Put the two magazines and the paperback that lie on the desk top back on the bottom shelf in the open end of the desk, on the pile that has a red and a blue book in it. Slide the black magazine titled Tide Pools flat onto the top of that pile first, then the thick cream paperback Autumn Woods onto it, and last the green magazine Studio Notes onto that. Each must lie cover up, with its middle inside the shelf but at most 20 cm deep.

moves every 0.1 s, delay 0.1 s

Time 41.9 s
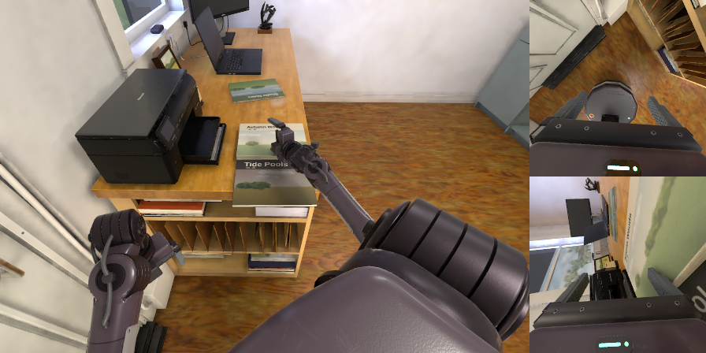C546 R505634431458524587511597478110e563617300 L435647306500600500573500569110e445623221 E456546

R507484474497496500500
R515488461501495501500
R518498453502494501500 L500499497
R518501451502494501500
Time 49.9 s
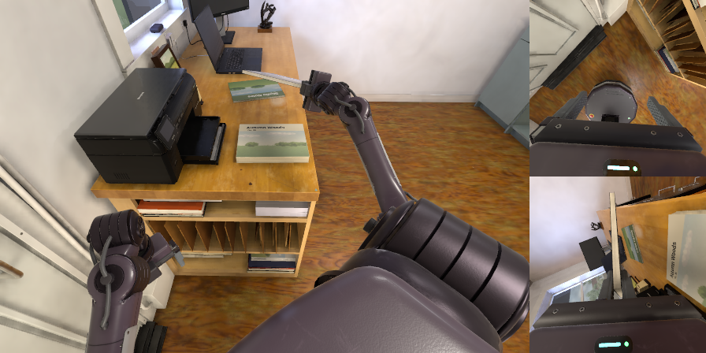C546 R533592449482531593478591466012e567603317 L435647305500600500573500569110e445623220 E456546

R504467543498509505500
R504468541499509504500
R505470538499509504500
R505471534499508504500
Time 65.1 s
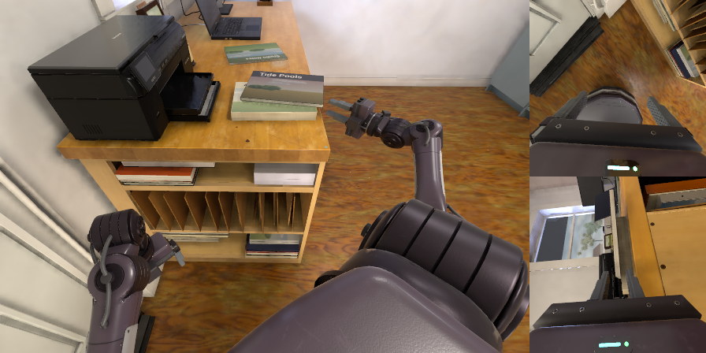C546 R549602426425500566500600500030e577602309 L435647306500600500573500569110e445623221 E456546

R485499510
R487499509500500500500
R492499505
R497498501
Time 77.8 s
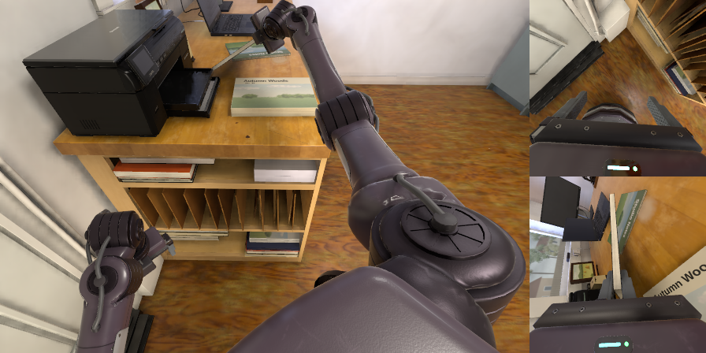C546 R495563474473548584552580471012e535561345 L428645311488598512572501569110e441623219 E456546

R502468499503504504500
R508479501504505509500
R517491503503508511500 L501499499
R523498504502510512500
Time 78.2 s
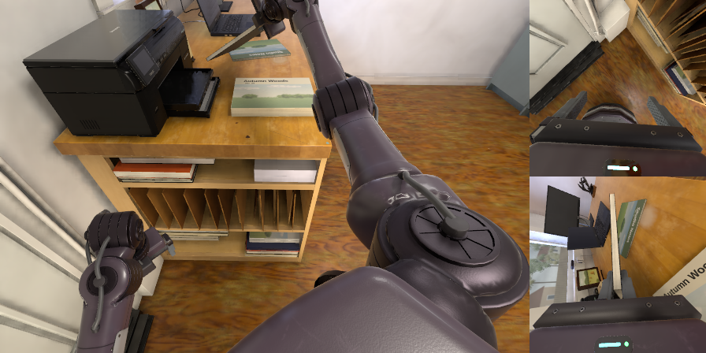C546 R498557476476545586541585467012e535559346 L428645311488598512572501569110e441623220 E456546

R525499503502511514500
R526501503502512514500
R525501503502512513500
R525501503502511513500
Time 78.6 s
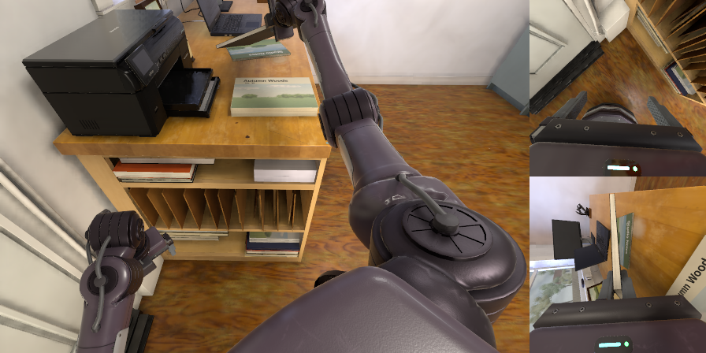C546 R511560478485542590515591460012e538564345 L429645311488598512572501569110e441623220 E456546

R526502503502511514500
R526501503502511514500
R525501503502511513500
R525501503502511513500 L499499498
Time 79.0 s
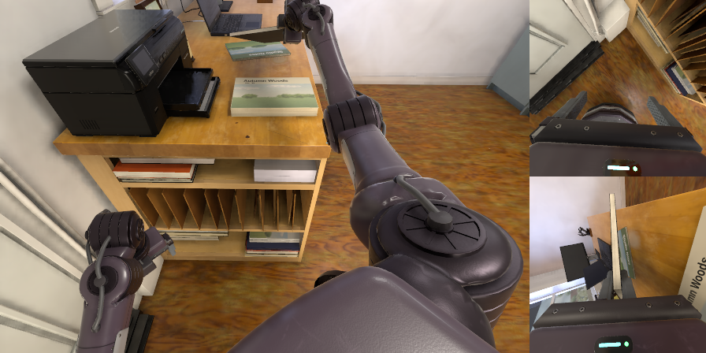C546 R522562480493541591489590459012e540566345 L428645311488598512572501569110e441623219 E456546

R525502503502511513500
R525502503502511513500
R525501503502511513500
R525502502502511512500
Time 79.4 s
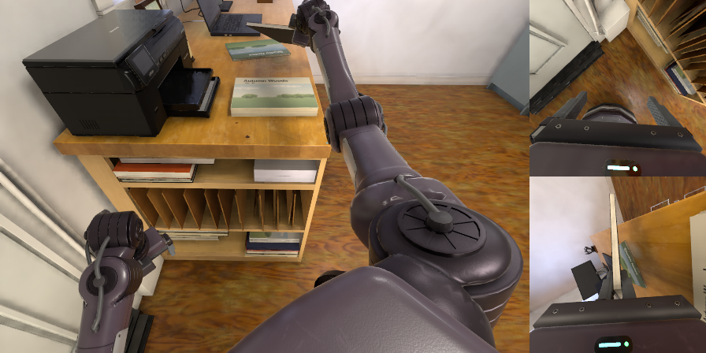C546 R534565483502542591465585461012e540565345 L428645311488598512572501569110e441623219 E456546

R523501502503511512500
R514499500503507508500 L500499499
hold
hold
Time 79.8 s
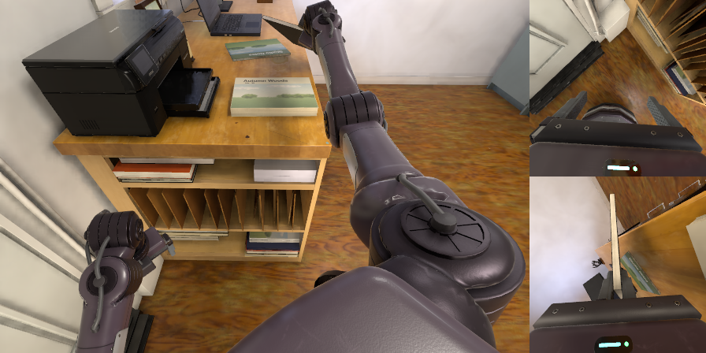C546 R539567484506543590454581464012e540563345 L428645311488598512572501569110e441623219 E456546

hold
R500495498504500499500
hold
R501501497502500500500
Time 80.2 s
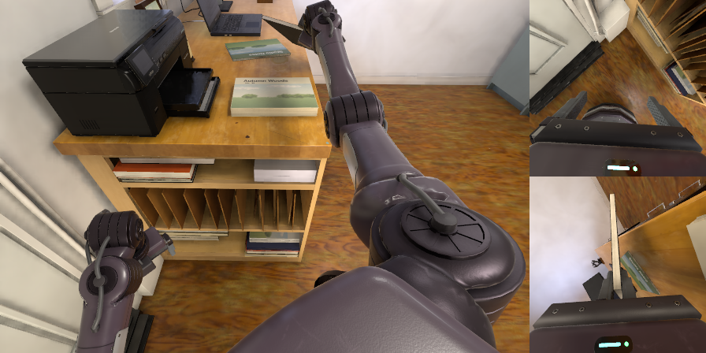C546 R539567484506543590455582464012e540563345 L428645311488598512572501569110e441623219 E456546

R503513497500499501500
R502520498499499501500
R498519499
R493515498
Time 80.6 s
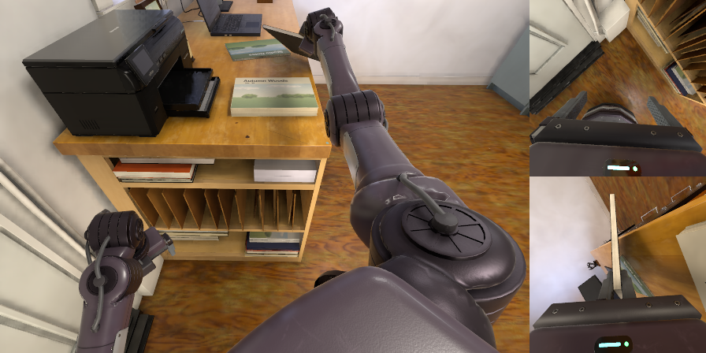C546 R539575484505546588455580461012e539563345 L428645311487598512572501569110e440623219 E456546

R491515497
R490511494500499501500
R490504489496498502500
R489499485494497502500
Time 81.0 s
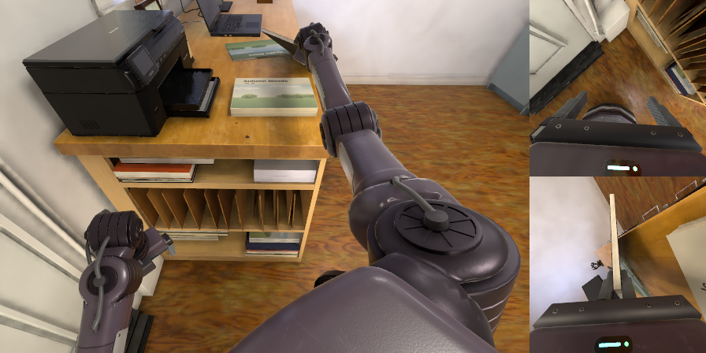C546 R536578484508542590453581466012e539570344 L428645312488598512572501569110e441623220 E456546

R489498484494497502500
R490498485494498503500
R490497486494498503500
R492498488
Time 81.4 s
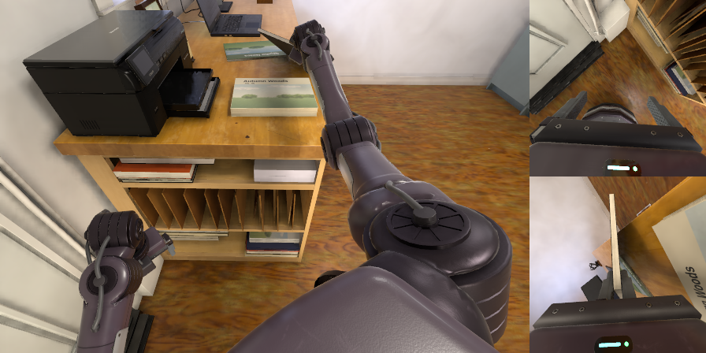C546 R532577479507545589450579464012e540576343 L428645312488598512572501569110e441623220 E456546

hold
hold
hold
R509489505
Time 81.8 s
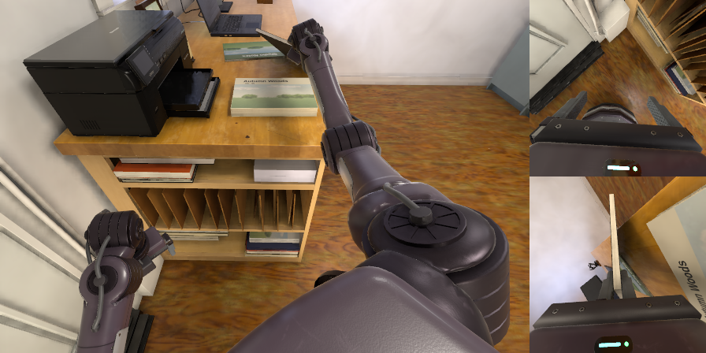C546 R531577478506545589450579464012e540577342 L428645312488598512572501569110e441623220 E456546

R517478512
R518468508
R511462500501500499500
R495464496505497495500
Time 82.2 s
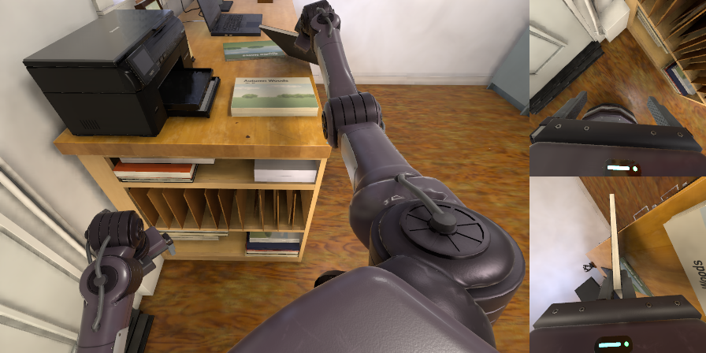C546 R536567480504553585452576456012e539561345 L428645311487598512572501569110e441623219 E456546

R479474494507492492500
R467488494506489489500
R465492494506488488500
R463494494506488487500
